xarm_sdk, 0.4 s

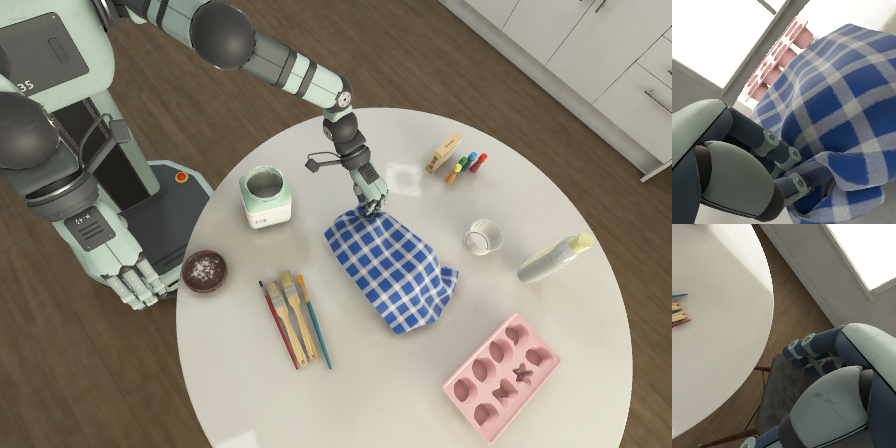R 561 -29 328, 0 0 -100, 100 0 0, 81, tips 13 -10 103, 18 89 104, 3 90 105, -11 90 102. L 613 399 77, 25 1 -97, -97 -4 -25, 0, tips 13 -30 103, 18 -40 105, 2 -38 105, -11 -38 102. Camera 816 17 833, -26 36 -90, 63 77 12
right.set_servo_cartesian([561.3, -28.8, 328.4, -179.9, 0.1, 90.1])
right.set_gripper_position(850)
right.move_thumb(12.5, -10.3, 103.3)
right.move_index(17.8, 89.0, 104.3)
right.move_middle(3.3, 89.6, 105.3)
right.move_ring(-10.6, 89.9, 102.2)
left.set_servo_cartesian([613.1, 398.6, 77.5, -165.3, 0.2, -87.7])
left.set_gripper_position(0)
left.move_thumb(12.9, -30.2, 103.4)
left.move_index(18.4, -40.4, 105.0)
left.move_middle(2.3, -38.1, 105.1)
left.move_ring(-10.5, -37.8, 101.8)

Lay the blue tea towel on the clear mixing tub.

right.set_servo_cartesian([561.2, -28.5, 328.5, -180.0, 0.1, 90.1])
left.set_servo_cartesian([612.6, 411.5, 73.9, -165.3, 0.2, -87.7])
left.set_gripper_position(4)
left.move_thumb(16.5, -55.9, 91.3)
left.move_index(15.3, -22.8, 95.4)
left.move_middle(4.7, -30.6, 100.0)
left.move_ring(-10.5, -37.7, 101.7)
